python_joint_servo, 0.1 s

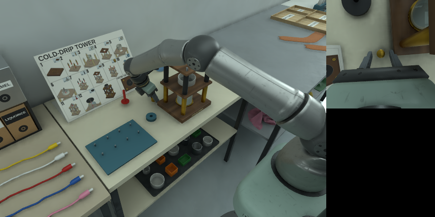R joints -20 64 -16 63 -11 60 109, 695 51 25, 0 -42 -91, -100 -1 0, 50. Torso joints 519. Base. Camera 30 561 690, 57 -49 -66, -65 -76 1
arm.servo_j([-0.357, 1.120, -0.278, 1.093, -0.201, 1.049, 1.895])
arm.gripper.move(0.050)
torso.move(0.519)
base.move(0.000, 0.000, 0.000)

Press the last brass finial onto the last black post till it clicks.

arm.servo_j([-0.355, 1.122, -0.278, 1.095, -0.201, 1.044, 1.895])
